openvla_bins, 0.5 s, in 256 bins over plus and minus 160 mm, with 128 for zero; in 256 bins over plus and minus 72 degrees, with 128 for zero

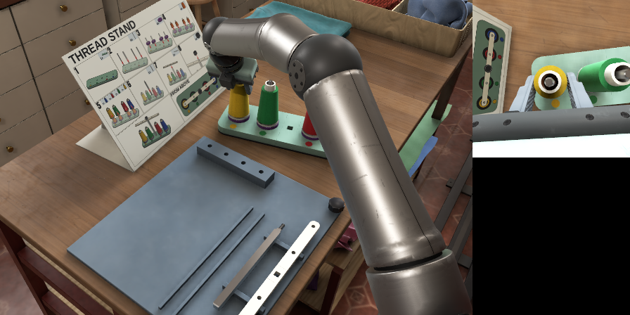R 7 -178 1133, 17 32 93, 93 26 -26, 43. Base. Camera 762, 1 -73 -68

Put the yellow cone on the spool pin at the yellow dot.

128 129 129 128 128 128 158 128 128 128
